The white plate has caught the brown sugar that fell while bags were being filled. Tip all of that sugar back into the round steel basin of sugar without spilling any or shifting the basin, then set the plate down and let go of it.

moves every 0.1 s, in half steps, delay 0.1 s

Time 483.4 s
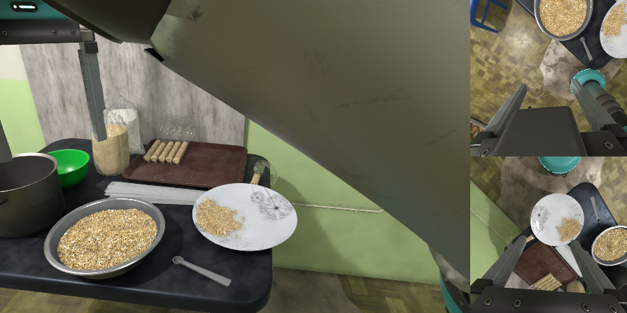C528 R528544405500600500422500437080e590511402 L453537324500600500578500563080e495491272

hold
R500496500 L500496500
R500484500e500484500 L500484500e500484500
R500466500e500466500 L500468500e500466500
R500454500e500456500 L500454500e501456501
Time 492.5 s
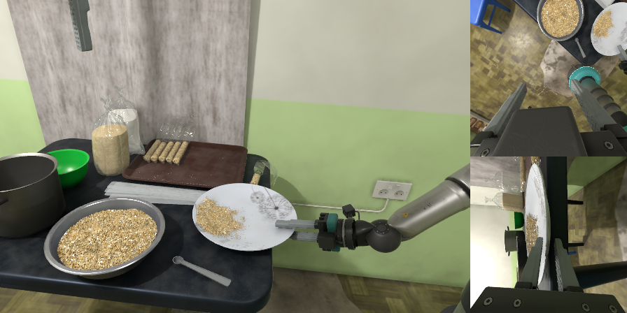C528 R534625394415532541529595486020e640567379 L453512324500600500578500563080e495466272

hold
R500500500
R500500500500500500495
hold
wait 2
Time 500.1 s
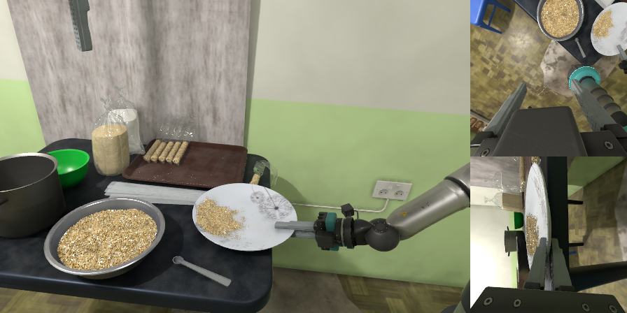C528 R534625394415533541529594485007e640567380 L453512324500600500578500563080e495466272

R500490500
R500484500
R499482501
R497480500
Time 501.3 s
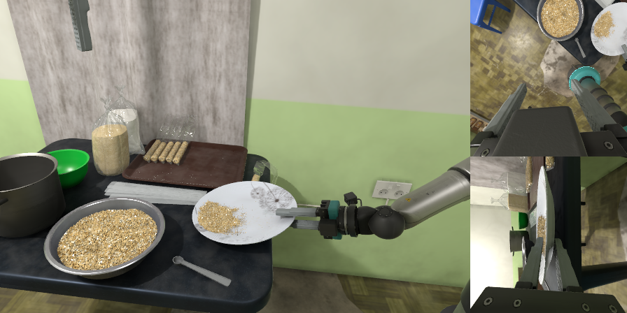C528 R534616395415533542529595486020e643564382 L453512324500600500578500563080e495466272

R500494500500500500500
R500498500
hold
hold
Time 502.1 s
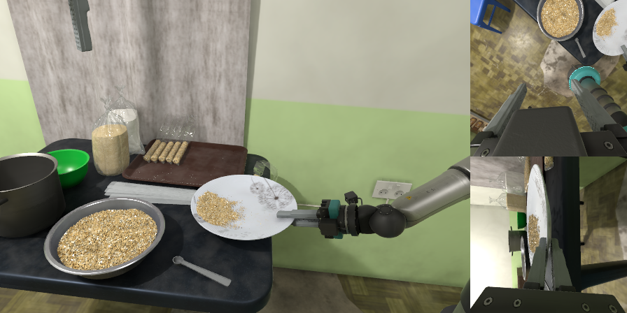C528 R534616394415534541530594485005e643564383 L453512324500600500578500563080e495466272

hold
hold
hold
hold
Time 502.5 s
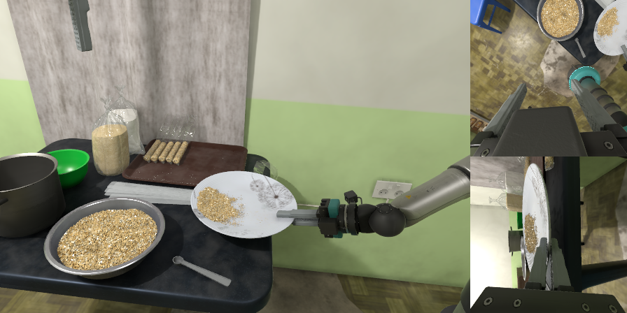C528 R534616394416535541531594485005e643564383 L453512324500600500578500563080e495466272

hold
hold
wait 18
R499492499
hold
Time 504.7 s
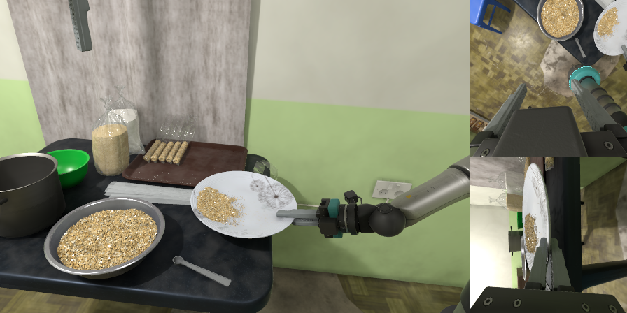C528 R534616394416534541531594485005e643564383 L453512324500600500578500563080e495466272

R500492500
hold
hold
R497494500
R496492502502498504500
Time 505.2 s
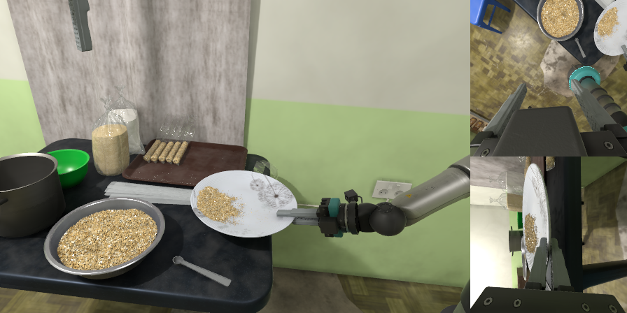C528 R534615394416534541531594485005e643563383 L453512324500600500578500563080e495466272

R494490500
R493490499502498504500
R487488499502496504500
R483484500502494504500
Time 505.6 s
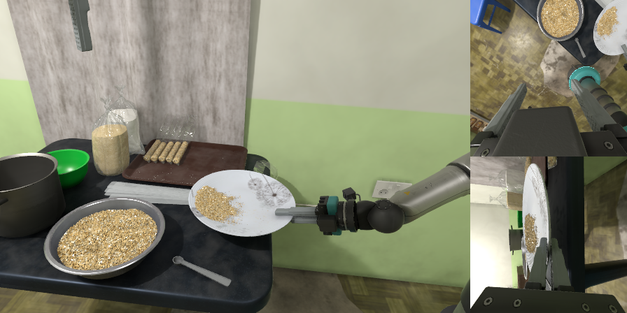C528 R533614394415535540531594485005e643563384 L453512324500600500578500563080e495466272

R482480499503494506500e489494512
R480480498503494506500
R477482501503492506500
R473482499503490506500
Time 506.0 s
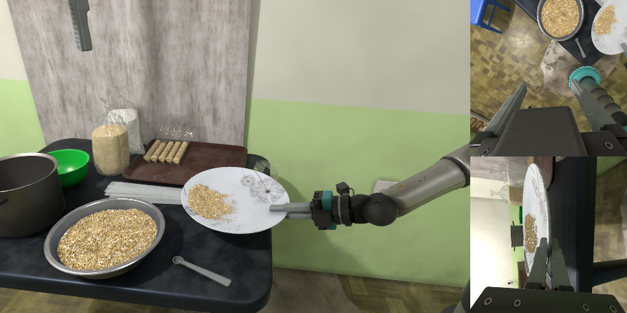C528 R528611394413535535532594487005e640561387 L453512324500600500578500563080e495466272

R472480501503492506500
R470482499502492504500
R470482499502490504500
R470482499502488504500
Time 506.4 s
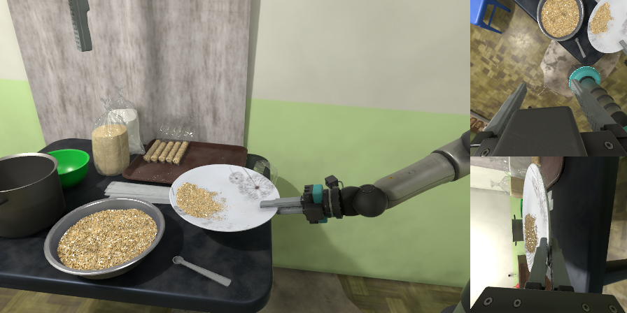C528 R522609394411534529533594490005e636560389 L453512324500600500578500563080e495466272

R469484501502490504500
R468484502502490504500
R467482499500488503500
R470480499501488501500
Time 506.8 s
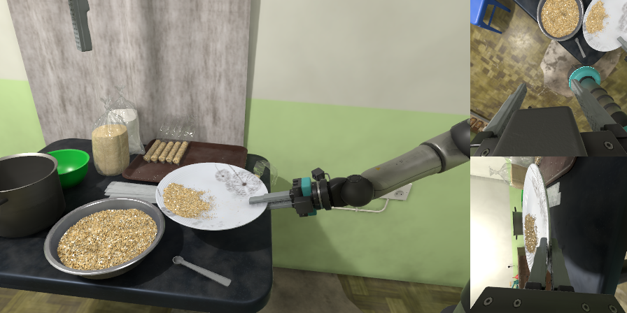C528 R515606394409535520534594493005e631558393 L453512324500600500578500563080e495466272

R469478498501490501500
R470480499503490500500
R469480501503490497500
R470478502503490497500
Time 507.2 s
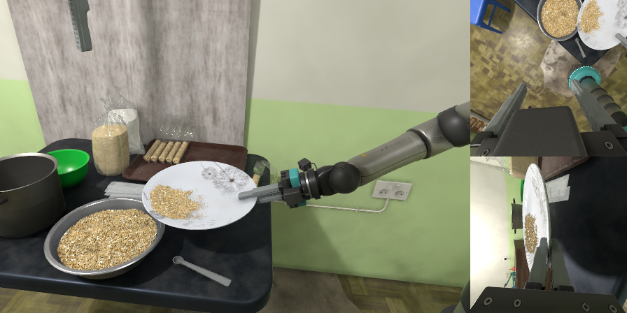C528 R509603394409539513539592497005e625553398 L453512324500600500578500563080e495466272

R473478499503490497500
R476480499504490496500
R476478499504492496500
R476476499504492493500
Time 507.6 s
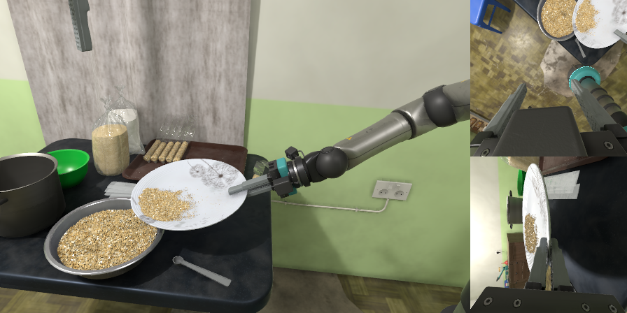C528 R503600394411545507545589502005e616544403 L453512324500600500578500563080e495466272

R479476499504494493500
R480476500506494494500
R484478499507494493500
R486478500505496491500
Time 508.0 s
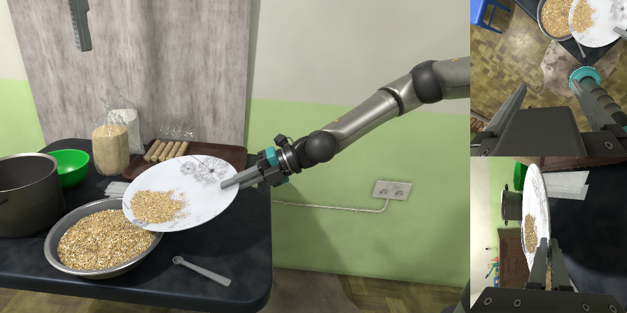C528 R499596394415553504553584508005e607532407 L453512324500600500578500563080e495466272

R489480497504498493500
R492480500504498496500
R494482500504498498500
R494484500504500498500
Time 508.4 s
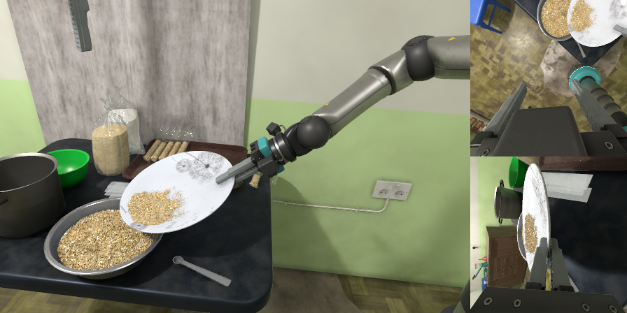C528 R497593394420560505560579512005e599520408 L453512324500600500578500563080e495466272

R496486499503500497500
R496486499504500498500
R497488500503500500500
R497490500501500501500
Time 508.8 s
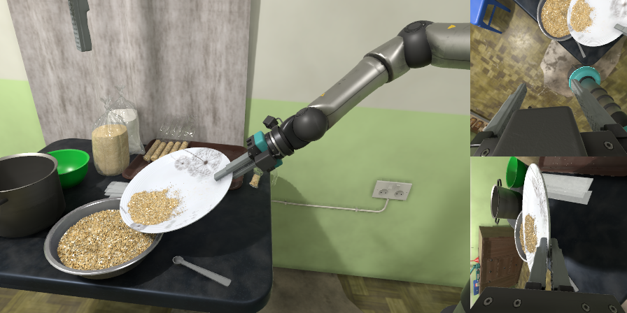C528 R496591394423564506564576514005e595514407 L453512324500600500578500563080e495466272

R499492501501500501500
hold
hold
hold
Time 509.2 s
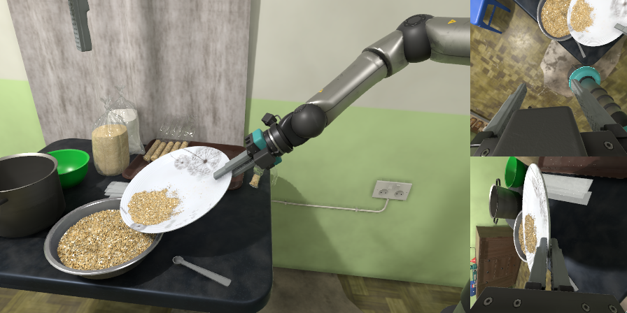C528 R496590394425565507566574515005e593511407 L453512324500600500578500563080e495466272

hold
hold
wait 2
R497498500
hold
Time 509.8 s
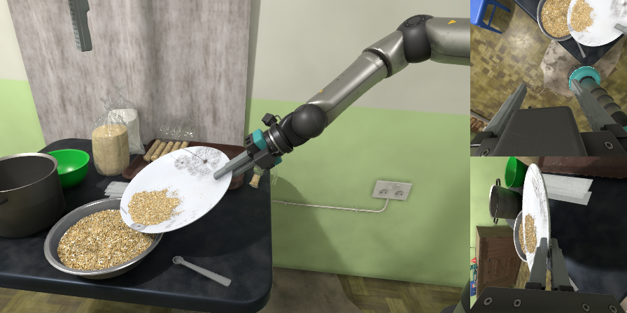C528 R496590394425565507565574515005e593511407 L453512324500600500578500563080e495466272

hold
hold
R500494500500500503500
R499494499
R497494497503498503500
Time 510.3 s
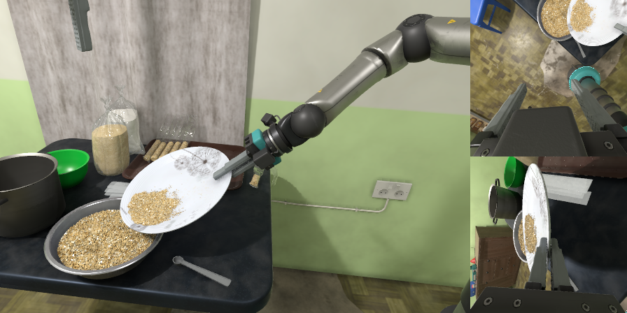C528 R495590394425566507566574514005e593511407 L453512324500600500578500563080e495466272

R497492500
R497490500501500501500
R496490499
R494490497503500500500
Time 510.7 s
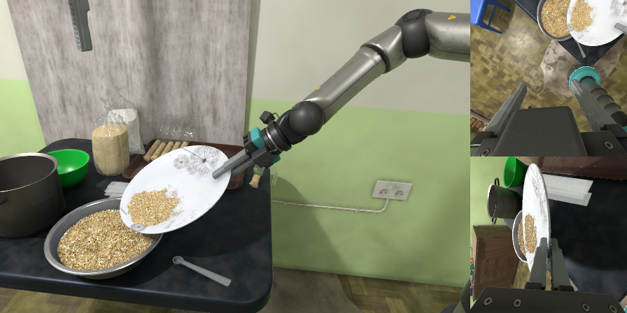C528 R495589394426567508567572516005e591509406 L453512324500600500578500563080e495466272

R496490499503500500500
R494488497503500500500
R494488497503500500500
R494486497503500500500
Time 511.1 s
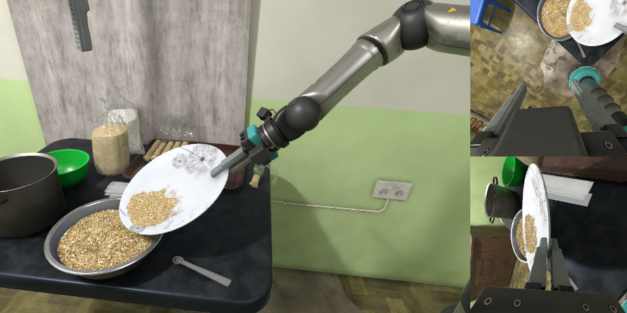C528 R494588394429569509570570517005e588505404 L453512324500600500578500563080e495466272

R496486499503500500500
R496486499503498500500
R494488497503498500500
R494488497503500500500e487484490
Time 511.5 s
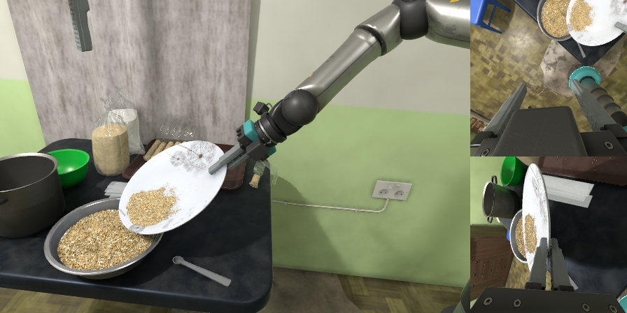C528 R493586393431572510572567519005e585500402 L453512324500600500578500563080e495466272

R494488497501500499500e488488492
R493486499501500499500e494496494
R493488499503500500500e497500497
R494488497504500501500e496500499
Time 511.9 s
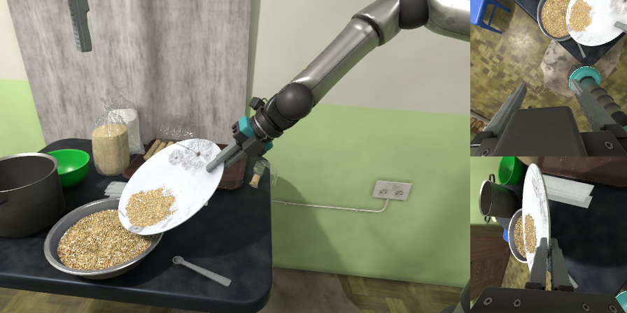C528 R492584393434574511575563520005e581495399 L453513324500600500578500563080e495466272

R494488497503500500500e497500500
R494488497e499502499
R494488497501498501500e499500499
R493486499503500500500e497500500
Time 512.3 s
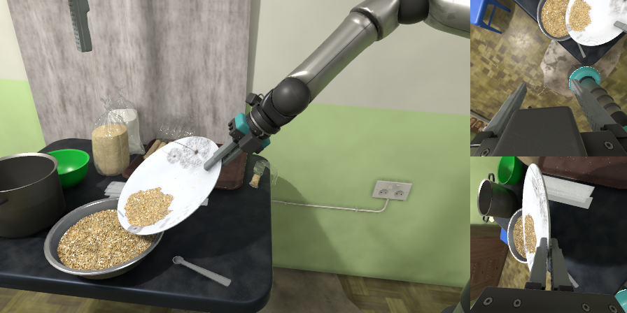C528 R491582392436576512576561521005e579493397 L453513324500600500578500563080e495466272

R493486499504500498500e496500499
R494488497503500500500e497504500
R494488497501500499500e499504501
R493486499503500500500e497504500
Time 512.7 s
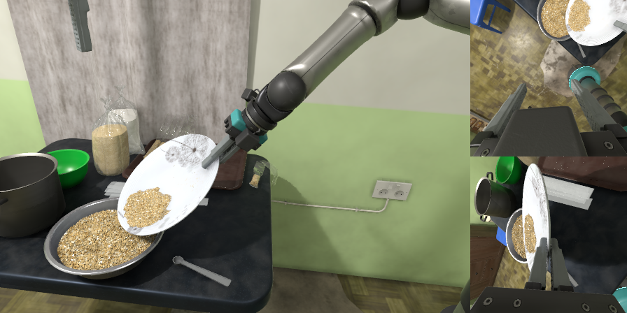C528 R490581392439578514579557522005e577491395 L453512324500600500578500563080e495466272

R491488497503498500500e497506500
R493488499503498500500e499508501
R494488500503500500500e499506501
R494488500503500500500e499508501
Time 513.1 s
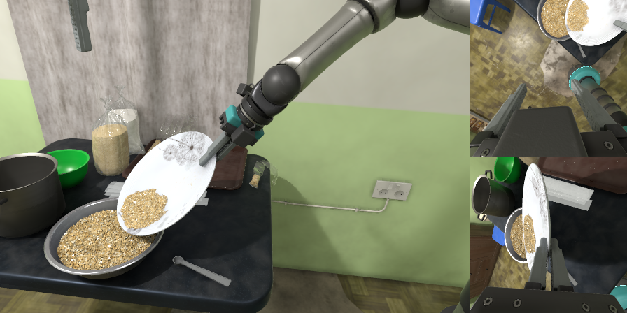C528 R488579391442580516581554524005e576491394 L453512324500600500578500563080e495466272

R491486497503500500500e497508503
R493486499503500500500e496508502
R491486497503500500500e497506500
R493490499503500500500e497510500
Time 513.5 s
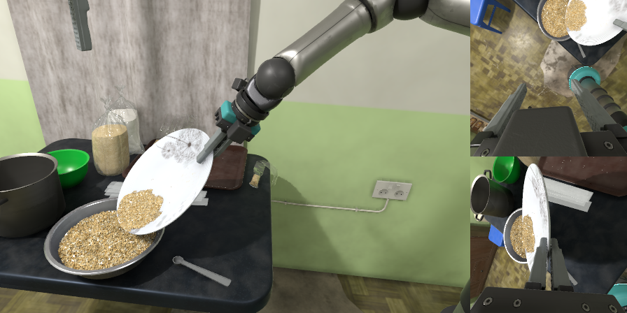C528 R487577391445582517583550525005e576491393 L453512324500600500578500563080e495466272

R493488499501498501500
R496488499501498499500
R493484499503500500500
R493486499504502501500
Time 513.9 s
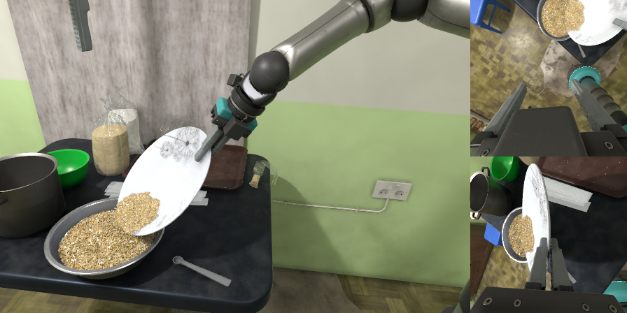C528 R486576390448584517584547526005e575492393 L453512324500600500578500563080e495466272

R494488497504500498500
R494486497
R493486499503500500500
R493488499503500500500
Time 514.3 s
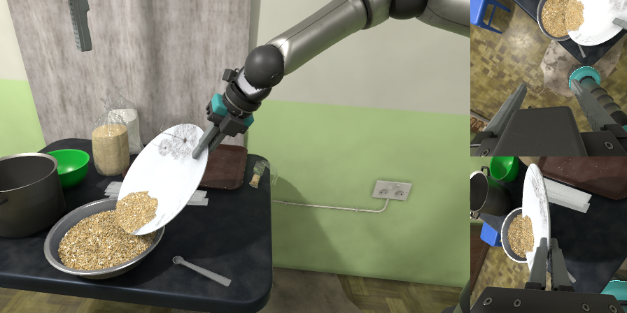C528 R485573389451585520586544527005e573491391 L453512324500600500578500563080e495466272

R493490496503500500500
R493492499503500500500
R494492500
hold
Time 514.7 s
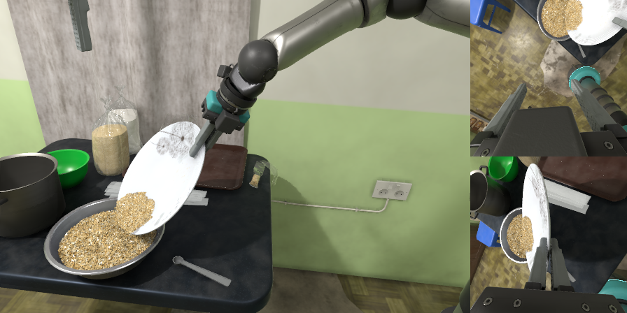C528 R484572389454586521587540528005e571491389 L453512324500600500578500563080e495466272

R499494499
R499494499501500501500
hold
hold
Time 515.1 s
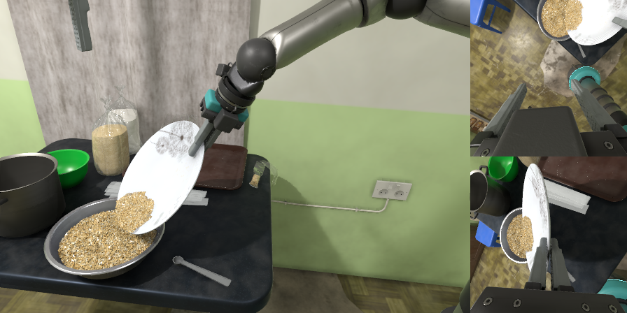C528 R483572389454586522588539528005e571491388 L453512324500600500578500563080e495466272

hold
hold
hold
hold
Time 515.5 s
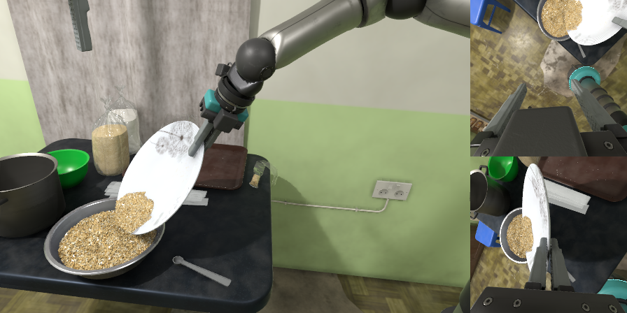C528 R483572389454586522588539528005e571491388 L453512324500600500578500563080e495466272

hold
R500496500
hold
hold
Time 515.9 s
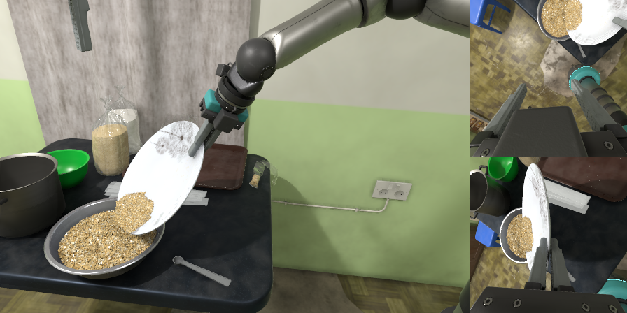C528 R484572389454586522588539528005e571491388 L453512324500600500578500563080e495466272

hold
hold
hold
hold
